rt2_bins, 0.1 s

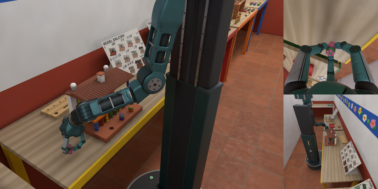R 398 -243 58, 22 -14 -97, 0 99 -14, 22, tips 0 -19 152, 18 10 152, -16 9 153. Base. Camera 692 484 774, -60 -60 -53, -71 71 0

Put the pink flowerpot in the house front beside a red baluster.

0 115 131 129 128 128 118 242 128 128 128 128 128 128 128 128 128 128 128 128
